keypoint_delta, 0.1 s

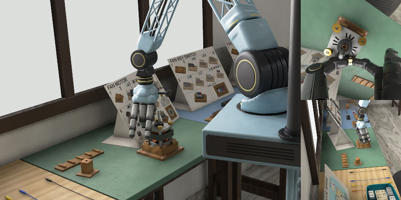R -43 605 1677, 0 100 0, -29 0 -96, 8, tips 0 -18 156, 30 107 171, 0 13 159, -30 111 168. Base. Camera 1524, -2 29 96, 100 6 0

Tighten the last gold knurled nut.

R500501501501500505498500496t500499501i500509494m500502500r500508495 B500500500
